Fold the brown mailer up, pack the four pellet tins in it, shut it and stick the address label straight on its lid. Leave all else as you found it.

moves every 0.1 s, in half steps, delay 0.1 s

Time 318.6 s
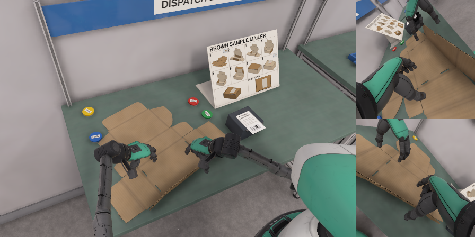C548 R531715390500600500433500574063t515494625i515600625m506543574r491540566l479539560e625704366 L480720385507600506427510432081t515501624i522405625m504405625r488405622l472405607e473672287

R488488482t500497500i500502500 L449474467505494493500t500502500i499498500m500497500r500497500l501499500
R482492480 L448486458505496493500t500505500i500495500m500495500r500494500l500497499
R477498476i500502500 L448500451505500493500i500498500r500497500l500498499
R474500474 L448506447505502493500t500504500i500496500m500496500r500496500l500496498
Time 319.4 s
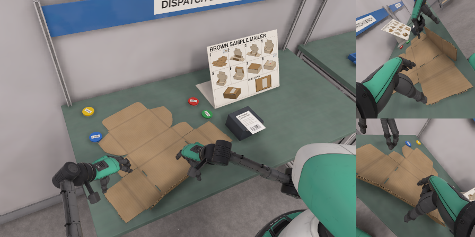C548 R522713381500600500433500574068t515490624i515604624m506543574r491540566l479539560e615703364 L458718367516598514430521432096t515510624i521398625m504397626r487396622l472398603e469671273

R476500475e482484519 L450508448505502493500t500502500i500496499m500497500r500497500l500498499
R474498474t501498500i501501500e480480522 L449504449507500494500
R477498476e481482520 L453506451504500495500t500501500
R486498486 L471502469
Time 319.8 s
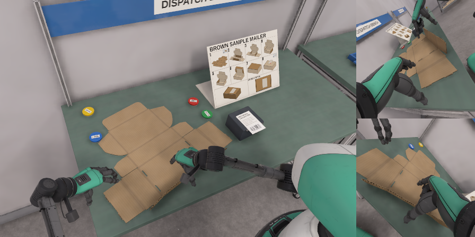C548 R517713376500600500433500574071t515488623i515605624m506543574r491540566l479539560e611700368 L448719356520596518431527433096t515512623i521396625m504394626r487393622l472396603e469671269

Rt500499500
hold
L502500501
L500500500500500500500
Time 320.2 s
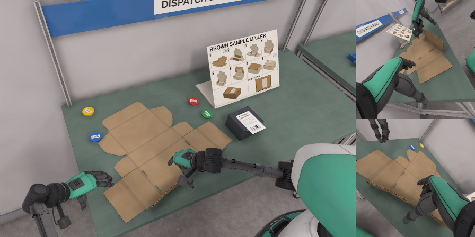C548 R516713375500600500433500574072t515487623i516605624m506543574r491540566l479539560e610699369 L447719355520596518431527433096t515512623i521396625m504394626r487393622l472396602e469671269

hold
R501500498
R503498497
hold
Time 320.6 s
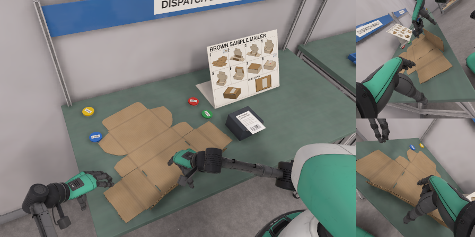C548 R516713375500600500433500574072t515488623i516605624m506543574r491540566l479539560e610700369 L446719355520596518431527433096t515512623i521396625m504394626r487393622l472396602e469671269

hold
hold
Lt501500500i500498499
Lt521489502i501491496m500496499r500499499
Lt550458495i503480490m500485497r499492497l499498499
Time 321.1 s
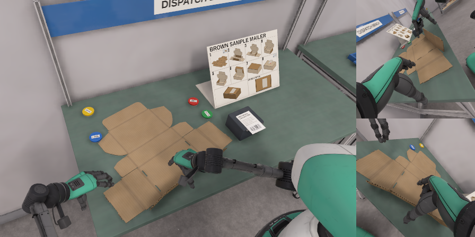C548 R517713375500600500433500574072t515488623i516605624m506543574r491540566l479539560e611700369 L446719355520596518431527433096t519511624i521396625m504393625r487393622l472396602e469671269

Lt560428478i505466478m500468489r498480491l495492494
Lt536410458i505468477m500461481r497475487l491486488
Lt496419454i503480483m500469481r496475483l490485486
Lt478450470m500485488r497484487
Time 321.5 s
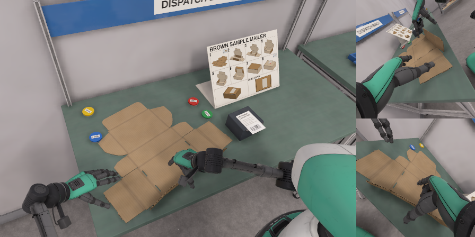C548 R517713375500600500433500574072t515488623i516605624m506543574r491540566l479539560e611700369 L446719355520596518431527433047t578420587i526363604m504353608r484367609l465385595e469671269

Li501496495m500494493r498490491
Lt490494498i501494493r499493494
Lt495498500l499497497
Rm500500505r500500501 Lt497498500l500499499
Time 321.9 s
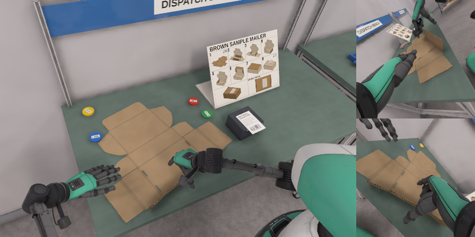C548 R517713375500600500433500574072t515488623i516605624m506543574r491540566l479539560e610700369 L446719355520596518431527433029t557397575i526360601m504347602r482355598l461380589e469671269

R500500500i503500500m499505524r499499515l501497506 Lt498499500r500499498
Ri504501500m498528544r497514542l500501528 Li500501500r500498498l500499499
Ri505501500m498551545r497542553l497527547 Lr500499498l499498497
Rm499558527r497566539l493557539 Lr500501500
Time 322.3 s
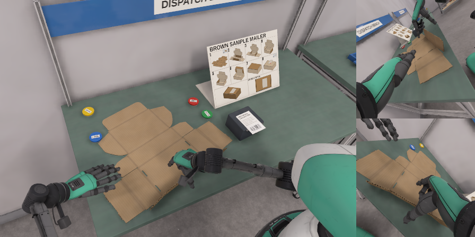C548 R517713375500600500433500574082t515488623i519604625m504566617r488551607l479540588e610700369 L446719355520596518431527433027t555396575i526361603m504347602r482354596l461379587e469671269

Rm500534508r499554515l494559517 Li500495494l500500499
Rm500518499 Lr500501501l500501500
Rm500506499r501510498l499516495 Ll499498497
R501502498501500503500t500503501i500497501m500499500r500498499l499505498
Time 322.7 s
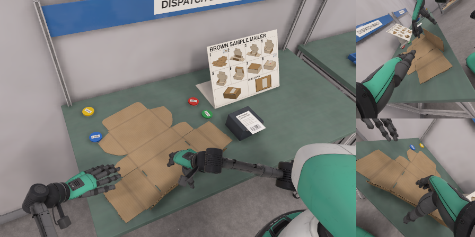C548 R517713375500600500433500574096t515488623i521604625m504604625r487605622l473599605e610700369 L446719355520596518431527433028t555396575i526359601m504347602r482355597l461381590e469671269

R501510498506500507500t500507502i500499500m500498500 Li501497496l499496495
R503520497511500511500t500513503i500496501m500496500r500493500l500498501
R503524497514500512500t500507501m500496500r500497500l500499501
R503526497514500512500t500506499i500496499m500492500r500493500l500496502
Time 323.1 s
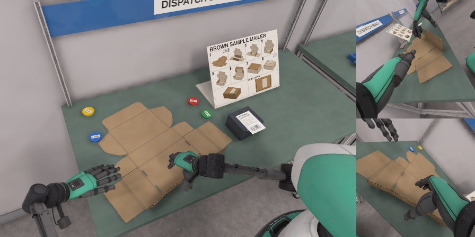C548 R517717374494600507433491573085t515498626i521597627m504601625r487599622l472600605e615701368 L446719355520596518431527433028t555396575i527359600m504347602r482355597l461380589e469671269

R501526496514500514500t500506499i500495499m500489500l500492503
R503528499514500514500t500508499m500488500r500492500l500490504
R503526499511500511500t500512500i500492499m500488500r500490500l500488502
R503526499508500507500t500512500i500491499m500488500r500487500l500489500
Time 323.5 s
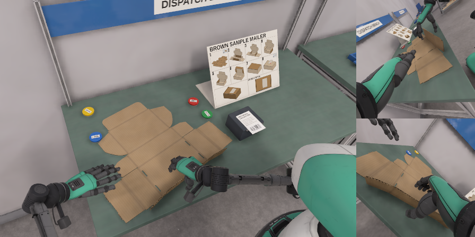C548 R517722374485598516434478572067t515506624i521591626m504587625r487590621l473587610e621704366 L446719355520596518431527433028t555396575i527359600m504347602r482355597l461380589e469671269

R500524500507500505500t500511500i500490500m500488500r500488500l500491499
R500524500505500504500t500510500i500489500m500488500r500488500l500491499
R500514500t500509500i500488500m500490500r500488500l500495500
Rt500508500i500488500m500495500r500495500l500494500
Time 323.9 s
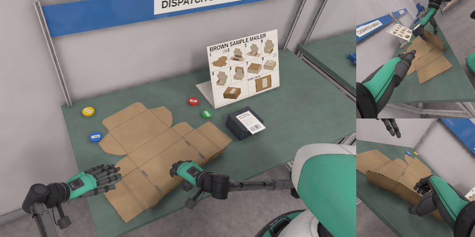C548 R517726374483597519435474571040t515519624i521577626m504573625r487575622l473575609e624705365 L446719355520596518431527433028t555396575i527359600m504347602r482355597l461380589e469671269

R500500500t500502500i500495500m500497500r500495500
Rt500503500i500496500
Rt500505499i500497499m500497500r500493500l500494500
Rt500504500i500494500m500495500r500496500
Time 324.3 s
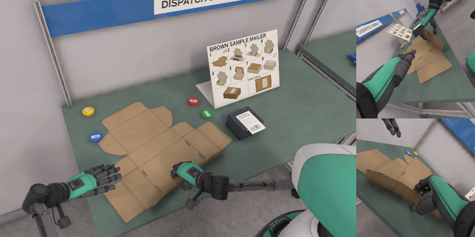C548 R517727375482597519435474571030t515524624i521570625m504570625r487570622l472571609e624705365 L446719355520596518431527433028t555396575i527359600m504347602r482355597l461380589e469671269

Rt500504500m500495500r500495500l500495500
Rt500503500i500496500m500495500r500495500l500495500
Rt500504500i500495500m500495500r500495500l500495500
Rt500504500i500495500m500495500r500495500
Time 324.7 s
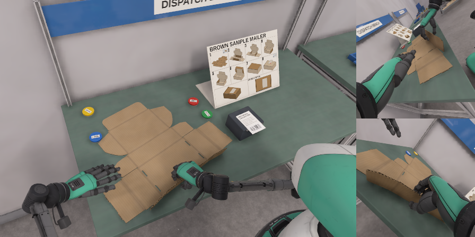C548 R517727375482597519435474571020t516529624i521564625m504563625r487563622l472564609e624705365 L446719355520596518431527433028t555396575i527359600m504347602r482355597l461380589e469671269

Rt499504500i500495500m500495500r500495500l500495500
Rt499504500i500495500m500495500r500495500l500495500
Rt500504500i500495500m500495500r500495500
Rt500504500i500495500m500495500r500495500l500495500
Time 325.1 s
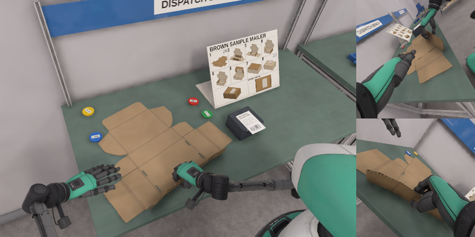C548 R517726374482597519435474571009t515533624i521558626m504557625r487557622l472558609e624705365 L446719355520596518431527433028t555396575i527359600m504347602r482355597l461380589e469671269

Rt500504500i500494500m500495500r500495500l500495500
Rt500504500i500494500m500495500r500495500
Rt500505500
Rt500502499i500498499m500499499r500497500l501498500
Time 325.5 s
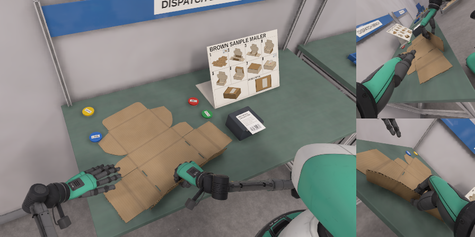C548 R517726374482597519435474571001t515536625i521552626m504552626r487552622l472553609e624705365 L446719355520596518431527433028t555396575i527359600m504347602r482355597l461380589e469671269

Rt501513495i500493497m500497498r501496499l501495500
Rt503523490i499488494m500495496
Rt504528487i499486493m501493496r501496498l500497500
Rt503527488r501496498
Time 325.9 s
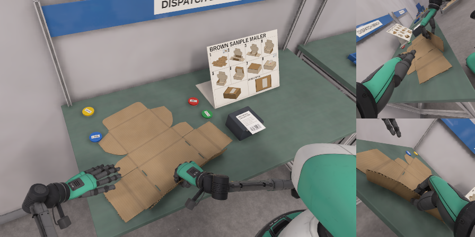C548 R516727374483597519435474571000t515538624i521551625m504551624r488550622l472550609e624705365 L446719355520596518431527433028t555396575i527359600m504347602r482355597l461380589e469671269

Ri499486494
Rl501499500
hold
Rm499494498
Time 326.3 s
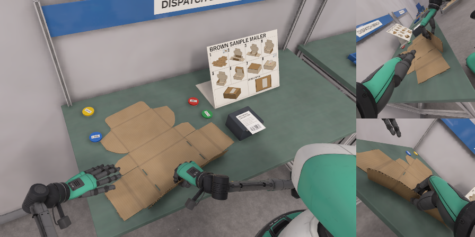C548 R517727375483597519435474571000t517538624i525550625m505551624r488550622l473549609e624705365 L446719355520596518431527433028t555396575i527359600m504347602r482355597l461380589e469671269

hold
R501496498
R503486497496500499500e497494507
R506476496495500496500
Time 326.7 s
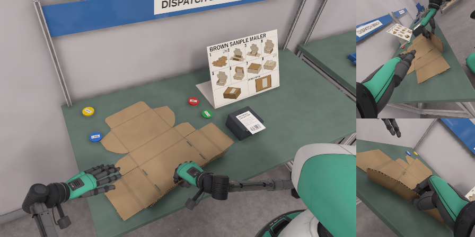C548 R517726374483597518435475571000t517538624i525550625m503550625r488550621l473549609e623704365 L446719355520596518431527433028t555396575i527359600m504347602r482355597l461380589e469671269

R506470496495500496500i494485493m501495497l501499499
R505468493495500496500
R509470488495498496500
R513472484495496496500t500527488i492485492
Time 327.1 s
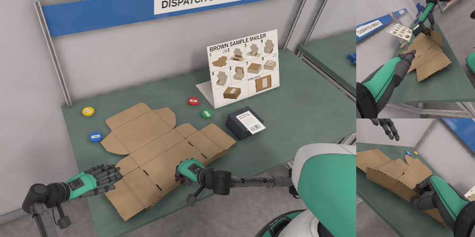C548 R518720373486598515434479572000t518538624i527550625m504550624r488549621l474549609e621703366 L446719355520596518431527433028t555396575i527359600m504347602r482355597l461380589e469671269

R516474483496496494500
R516474481496498494500
R516476481495498496500
R516476481495496496500
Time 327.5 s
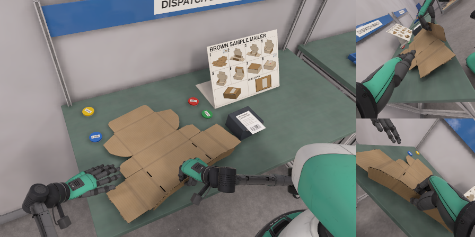C548 R522714369489599512432484571000t517538624i523551625m504550625r488550621l474549609e621703367 L446719355520596518431527433028t555396575i527359600m504347602r482355597l461380589e469671269

R516476481495496496500
R516474483495496496500l499500500
R516474483495496496500
R516474483498496495500
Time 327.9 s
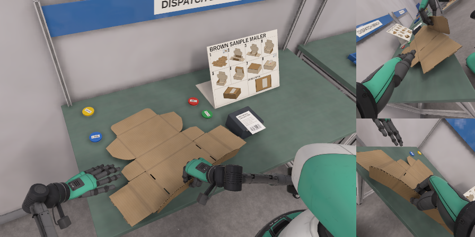C548 R525710365491599508429488569000t517539624i523551625m504550625r488549621l473548609e620703367 L446719355520596518431527433028t555396575i527359600m504347602r482355597l461380589e469671269

R514478486498494495500
R512482492496490494500
R512484496495488496500e503490514
R512484498495488496500t500526488i496483492
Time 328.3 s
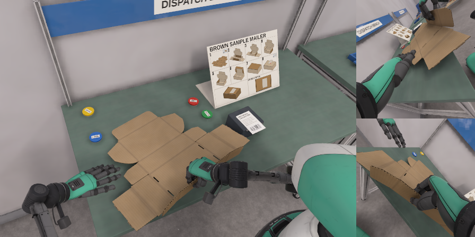C548 R528706362494600505425492565000t517539624i523551625m504550624r488549621l473548609e620702368 L446719355520596518431527433028t555396575i527359600m504347602r482355597l461380589e469671269

R512482498496488494500
R512482496496488494500
R512482496496488494500
R512486498495490496500
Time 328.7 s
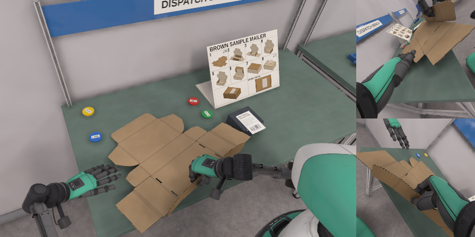C548 R530702362497600502419497559000t516539624i522552626m504550624r488548621l473548609e620700370 L446719355520596518431527433028t555396575i527359600m504347602r482355597l461380589e469671269

R507490499
hold
hold
L500504500
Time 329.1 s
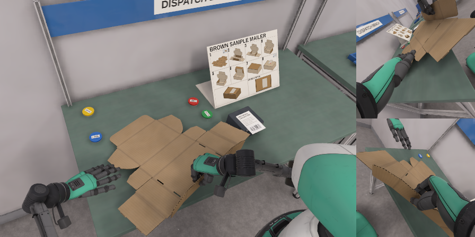C548 R531701362498600501418498557000t516539624i522552626m504550624r488548621l473548609e620700370 L446719355520596518431527433028t555396575i527359600m504347602r482355597l461380589e469671269

L494524500500496500500
L490546498502492501500
L488560497502490501500e507514503
L486562497502490501500
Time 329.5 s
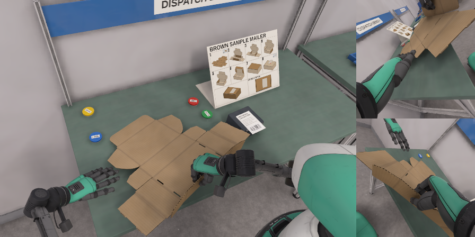C548 R531701362498600501418498557000t516539624i522552626m504550624r488548621l473548609e620700370 L445727355520596519434528430028t555396575i527359600m504347602r482355597l461380588e470673270

L486560497502490501500
Rt499526488i497482491 L488558497502490501500
L496546500
L500532504
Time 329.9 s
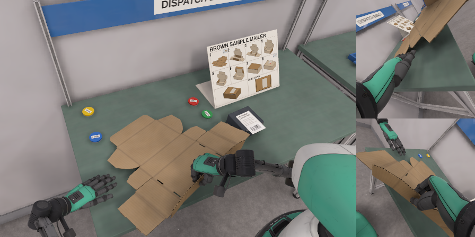C548 R531701362498600501418498557000t516539624i522552625m504550624r488548621l473548609e620700370 L442739354518596522438528427028t555396575i527359600m504347602r482355597l461380588e472677273

L504524506
L506522507
L506524507
L508524507
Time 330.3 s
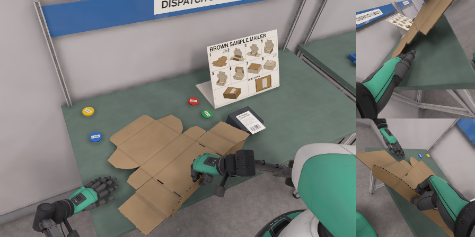C548 R531701362498600501418498557000t516539624i522552625m504550624r488548621l473548609e620700370 L443744356518596522438528427028t555396575i527359600m504347602r482355597l461380588e473678276

L514514519
L523504529
L530498533
L528498533
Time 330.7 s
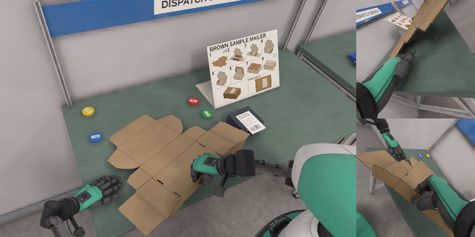C548 R531701362498600501418498557000t516539624i522552625m504550624r488548621l473548609e620700370 L448746361518596521438528427028t555396575i527359600m504347602r482355597l461380588e475680278

L528500533
L527500535
L530500533
L524498531e501498509
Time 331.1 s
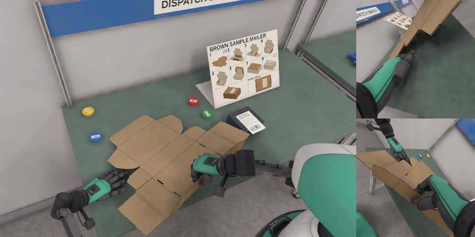C548 R531701362498600501418498557000t516539624i522552625m504550624r488548621l473548609e620700370 L453746368518596521438528427028t555396575i527359600m504347602r482355597l461380588e476681281

L516498519
hold
hold
R500498500501498498500
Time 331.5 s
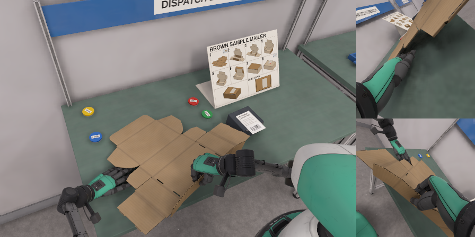C548 R531701362498600501418498557000t516539624i522552625m504550624r488548621l473548609e620700370 L455746370518596521438528427028t555396575i527359600m504347602r482356598l461380588e476681281

hold
hold
R500492500 L508500507
R497486501i498481491r500499500 L514500514
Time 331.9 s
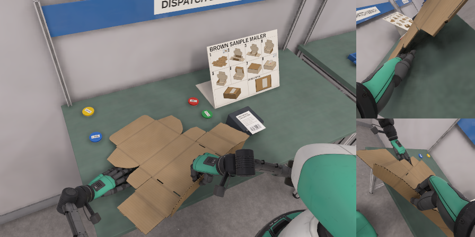C548 R531701362499600501418498557000t516539624i522552625m504550624r488548621l473548609e619700371 L456746370518596521438528427028t555396575i527359600m504347602r482356598l461380588e476681281

R497482501 L519498518
R497482501500500500500 L516498519
R497480501i500483493m501495498 L516500519
R499482502 L516500519
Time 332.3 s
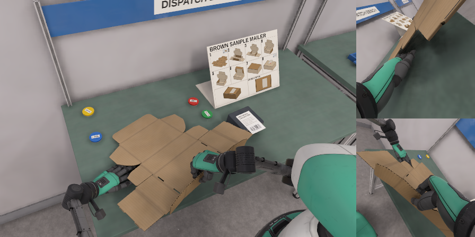C548 R530697362498600501418498557000t514539624i519552626m504550624r488548621l473548609e616699371 L459746374518596521438528427028t555396575i527359600m504347602r482356598l461380588e477681283

L517500522
R500496500i497479490m500497499r500498499 L520498525
Ri495478489 L522498526
L522498526
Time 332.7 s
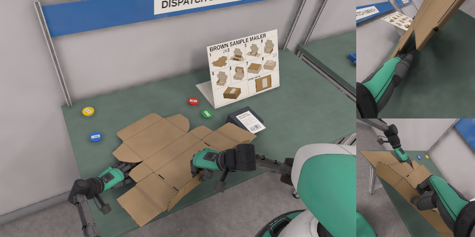C548 R530696362498600501418498557000t516539624i521553626m504550625r488547621l473548609e616699372 L463746379518596521438528427028t555396575i527359600m504347602r482356598l461380588e478682286

Ri499481491m501497498 L522500526
L522500526
L522500526
L520498525
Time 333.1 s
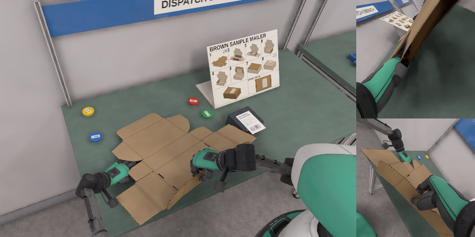C548 R530696362498600501418498557000t515539624i520553626m505550625r488547620l473548609e616699372 L468746385518596521438528427028t555396575i527359600m504347602r482356598l461380588e480682290

Ri500482491m500498499 L522498526
L520498525r500499500
L513498516
hold
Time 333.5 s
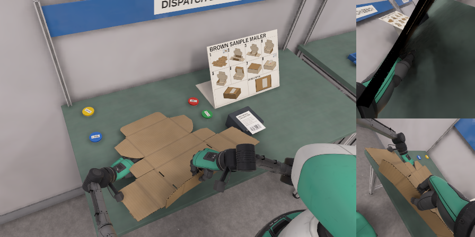C548 R530696362498600501418498557000t515540624i519554626m505550625r488546620l473548609e616699372 L472746389518596521438528427028t555396575i527359600m504347602r482354597l461380588e482682293

Lr500502502
Lr500503503
Lr500502502
R500510500501500503500 L500500500r500498498
R498520499503502503500 Lr500498497
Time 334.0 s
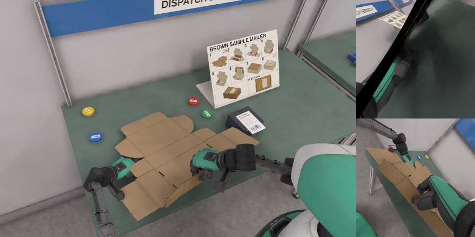C548 R530696362498600501418497557000t515540624i519554626m505551625r488546620l473548609e616699372 L471746389518596522438528427028t555396575i527359600m504347602r482356599l461380588e482682293

R498526499505502504500 Lr500498497
R498526499504502506500 Lr500500499
R498526499504502506500 Lr500499498
R498526499505502504500 Lr500499499
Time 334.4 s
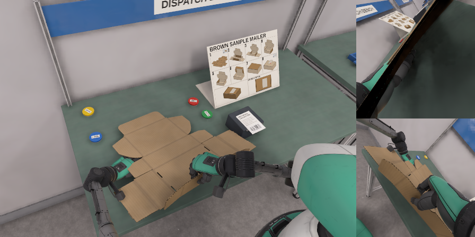C548 R530702362494600504419493558000t515540624i519553626m505551625r488547620l473548609e621701370 L471746389518596521438528427028t555396575i527359600m504347602r482355597l460380588e482682293

R498526499505502504500 Lr500499500
R498526499504502506500 Lr500499499
R498528499504502506500t499524489r500499499 Lr500501501
R498528499505502504500 Lr500500499
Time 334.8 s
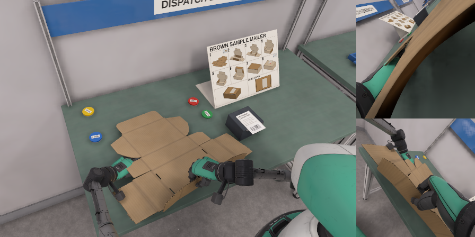C548 R529708363490599507421488559000t515540624i519553626m505551625r488547620l473548609e625702369 L471746389518596521438528427028t555396575i527359600m504347602r482355598l460379588e482682293

R497526501505502504500 Lr500499498
R497526501504504506500 Lr500498497
R498526499504504506500
R501526496506504507500
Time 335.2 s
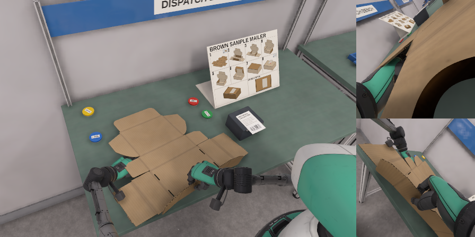C548 R528713363487599510423483561000t515540624i519553625m505551625r488547620l473548609e629704367 L472746389518596521438528427028t555396575i527359600m504347602r483357600l460379588e482682293

R503526497508504507500
R506526496507504509500 Lr500497497
R506526496507504509500
R504526495506504507500
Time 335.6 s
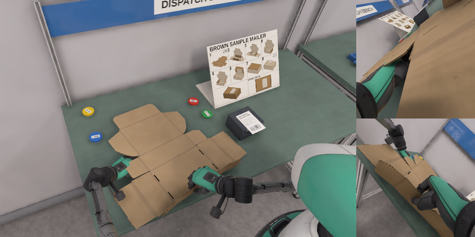C548 R529718362481597516426475562000t514540624i519553625m505551625r488548620l473548609e634705364 L472746389518596521438528427028t555396575i527359600m504347602r483355598l460379588e482682293

R503526497506504507500 Lr500498497
R502526494507504509500 Lr500499498
R504526495507504509500 Lr500500499
R504524495506504507500e517498494 Lr500501501
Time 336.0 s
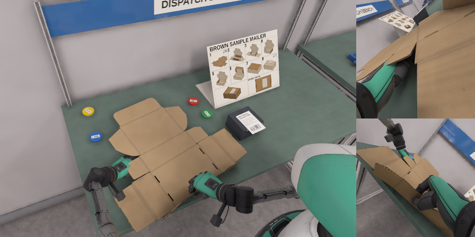C548 R529724361476595521429468563000t514540624i519553625m505551625r488548621l473548609e638706362 L471746389518596522438528427028t555396575i527359600m504347602r483354596l460379588e482682293

R503516497505502504500
R501506498501500503500t501524489i500482492r501496498
R500502500
hold
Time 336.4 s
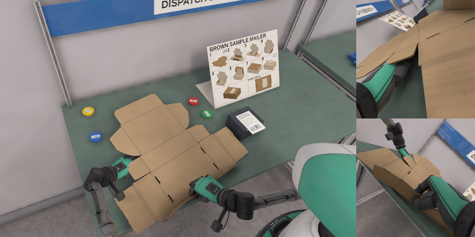C548 R530726361475594523430465563000t514540624i520553626m505551625r488548620l473548609e639705361 L471746389518596522438528427028t555396575i527359600m504347602r483355597l460379588e482682294

L499498502
L498498510
L500498517
L499498523
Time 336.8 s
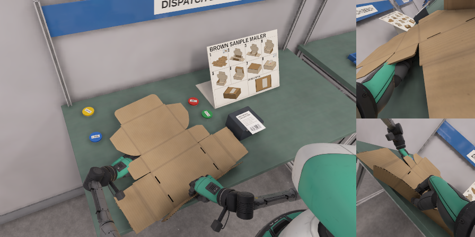C548 R529726361474594523430466563000t514540624i521553626m505551625r488548620l473548609e639705362 L471746391518596522438528427028t555396575i527359600m504347602r483355597l460379588e483681296

L499498523
L497498525497502501500
L498498521
L501498513
